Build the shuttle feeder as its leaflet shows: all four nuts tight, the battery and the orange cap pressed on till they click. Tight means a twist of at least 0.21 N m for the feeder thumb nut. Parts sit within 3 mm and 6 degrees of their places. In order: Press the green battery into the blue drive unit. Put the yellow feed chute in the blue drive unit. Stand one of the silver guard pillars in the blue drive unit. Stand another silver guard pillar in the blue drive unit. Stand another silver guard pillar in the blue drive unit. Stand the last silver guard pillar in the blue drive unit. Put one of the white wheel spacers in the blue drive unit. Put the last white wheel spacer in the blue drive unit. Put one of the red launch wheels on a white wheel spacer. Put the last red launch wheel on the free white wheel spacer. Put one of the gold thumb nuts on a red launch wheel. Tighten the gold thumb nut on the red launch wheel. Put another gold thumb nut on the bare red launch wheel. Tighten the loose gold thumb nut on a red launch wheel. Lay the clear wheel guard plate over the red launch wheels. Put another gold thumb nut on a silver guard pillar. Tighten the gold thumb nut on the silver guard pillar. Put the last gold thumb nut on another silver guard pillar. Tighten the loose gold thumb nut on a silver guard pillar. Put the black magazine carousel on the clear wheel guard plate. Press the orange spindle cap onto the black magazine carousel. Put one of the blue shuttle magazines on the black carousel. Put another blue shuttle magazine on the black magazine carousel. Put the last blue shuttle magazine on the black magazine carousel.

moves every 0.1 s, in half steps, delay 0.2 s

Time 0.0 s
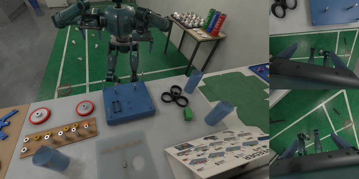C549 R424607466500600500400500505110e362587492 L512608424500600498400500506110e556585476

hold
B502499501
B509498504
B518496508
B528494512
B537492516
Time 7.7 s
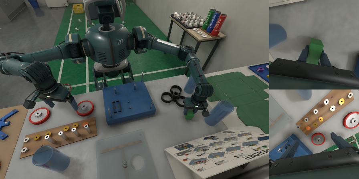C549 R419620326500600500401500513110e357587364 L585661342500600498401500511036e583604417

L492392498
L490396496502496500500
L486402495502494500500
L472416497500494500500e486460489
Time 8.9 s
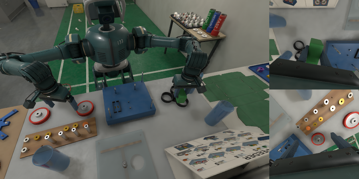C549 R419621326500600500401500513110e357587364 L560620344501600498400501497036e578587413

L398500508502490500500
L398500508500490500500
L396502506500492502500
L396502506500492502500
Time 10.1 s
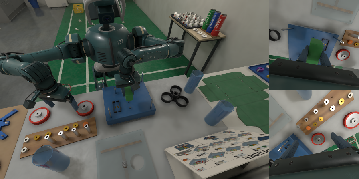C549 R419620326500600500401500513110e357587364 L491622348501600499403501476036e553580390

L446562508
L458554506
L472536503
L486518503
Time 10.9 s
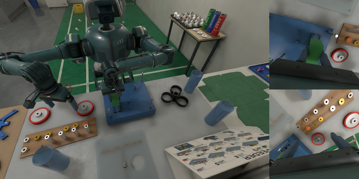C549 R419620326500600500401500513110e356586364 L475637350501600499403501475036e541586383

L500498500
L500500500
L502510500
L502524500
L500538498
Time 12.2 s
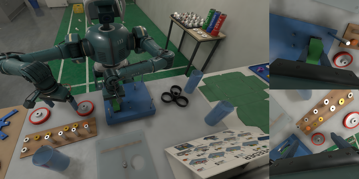C549 R419620326500600500401500513110e356586364 L475648349500600498403500475036e542592382

L502506502
L500508502
L500508500
L500508498
L500510498
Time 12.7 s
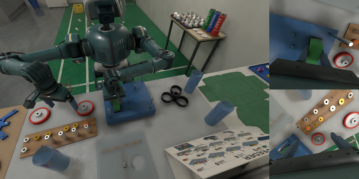C549 R419620326500600500401500513110e356586364 L475649349500600499403500475036e542593382

hold
L500506500
hold
hold
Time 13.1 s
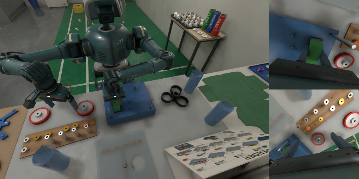C549 R419620326500600500401500513110e356586364 L475650349500600498403500475036e542594382

L500506500
L500508500
L500512500e498498500
L500514500
L498514500
L498516500
L498516500
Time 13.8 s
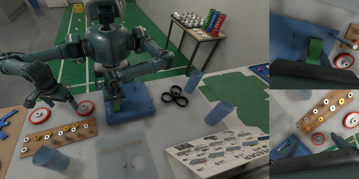C549 R419621327500600500401500513110e357587364 L475651349500600498403500475036e542593382

L498516500500500500500
L498516500
L498518500
hold
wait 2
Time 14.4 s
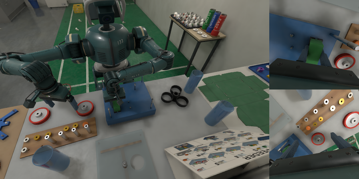C549 R419620327500600500401500513110e357587364 L475652349501600498403500475036e542593382

L500516500
L500514500
L500510500
L500506500
L500502500
L500500500
L500498500
L500496500
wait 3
L500492500
L500490502
hold
hold
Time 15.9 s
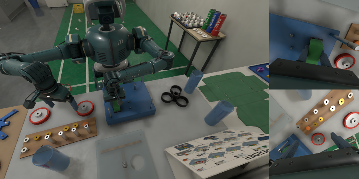C549 R419620326500600500401500513110e357587364 L475652349501600498403500475036e542593382

hold
L500496502500500500524
L500500502
L500504502
L500504500
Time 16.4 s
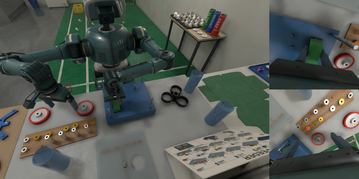C549 R419620326500600500401500513110e357587364 L475651349500600498403500475045e542593382

L500482500
L500458502
L502430500
L506414500
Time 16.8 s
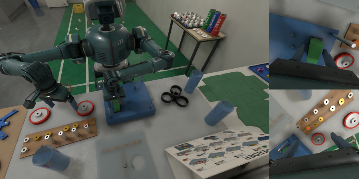C549 R419621326500600500401500513110e357587364 L475649349500600498403500475060e542593382

L514412501e504452512
L524424505
L542446510
L559466516
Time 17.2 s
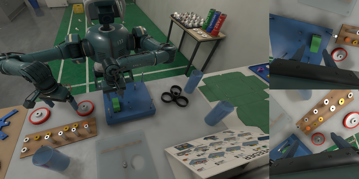C549 R419620326500600500401500513110e357587364 L477632349500600498403500475060e542585384

L575480519
L585488521
L593494520
L597498522e570504553
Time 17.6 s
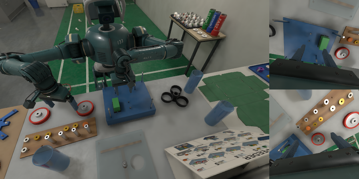C549 R419621326500600500401501513110e356587364 L490625353500600498403500475060e552582390

L597498524
L597496524
L595496522
L595496520
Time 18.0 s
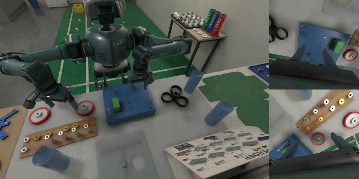C549 R419621326500600500401500513110e357587364 L511624358500600498403499475060e567583401

L597494520
L599494520e543508564
L597498522e539508565
L589500523e532510561
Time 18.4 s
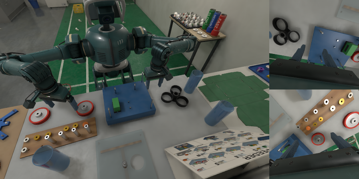C549 R419620326500600500401501513110e357587364 L531623362500600498403499475060e579586414

L567502517
L542502510
L518500505
L506500502
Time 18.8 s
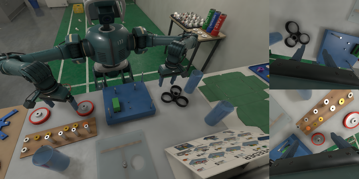C549 R419621326500600500401500513110e357587364 L547623366500600498403499475060e586589426

hold
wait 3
L498502500
hold
hold
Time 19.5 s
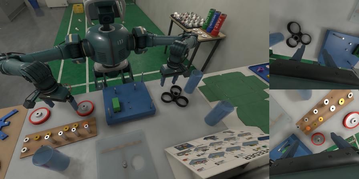C549 R419620326500600500401500513110e357587364 L549623367500600498403500475060e586589428

hold
R500496500e500494500 L500496500e500496500
R500486500e500482500 L500486500e500484500
R500470500e500468500 L500470500e500470500
R500456500e502460498 L500456500e500460498
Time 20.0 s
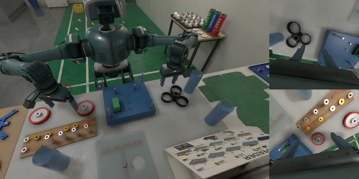C549 R419620326500600500401500513110e357587364 L549623367500600498403500475060e586589428

R500444500e504452498 L500444500e498452498
R500452500e502456500 L500452500e498456498
R500462500e500462500 L500462500e500462500
R500464500e500462500 L500464500e500462500
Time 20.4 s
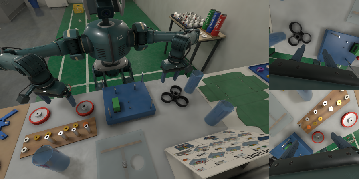C549 R419613326500600500401500513110e357579363 L549616367500600498403500475060e586581427

R500462500e500460500 L500462500e500460500
R500460500e500460500 L500460500e500460500
R500460500e500460500 L500460500e500460500
R500464500e500462500 L500464500e500462500
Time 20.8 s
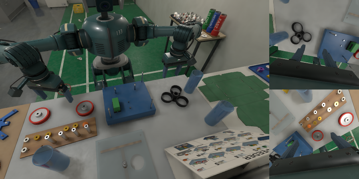C549 R419603326500600500401500513110e357570364 L549606367500600498403500475060e586573427

R500474500e498466500 L500474500e502466500
hold
hold
hold
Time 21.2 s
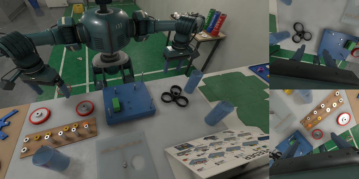C549 R419596326500600500401500513110e357562363 L549599367500600498403500475060e586565427

hold
hold
L500498500
hold
